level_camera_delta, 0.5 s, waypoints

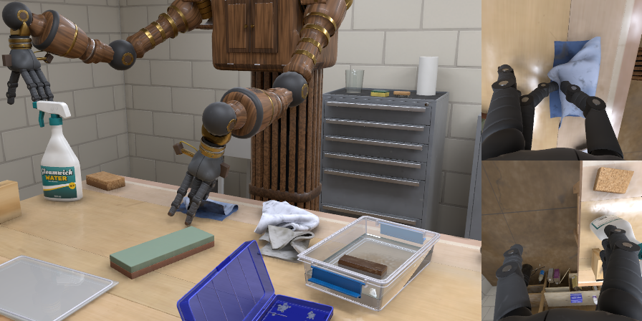R -616 181 1420, 0 100 0, 86 0 -51, 126, tips 0 -75 145, 23 74 147, 0 74 147, -23 74 147. L -106 401 1162, -24 93 27, 49 -13 87, 0, tips 0 6 145, 23 -83 144, 0 -10 146, -23 -78 145. Camera 436, 0 25 97, 100 1 0

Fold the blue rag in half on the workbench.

R500500500500500500500 L500502500499500500500t500491496i500495496m500513494r500500500
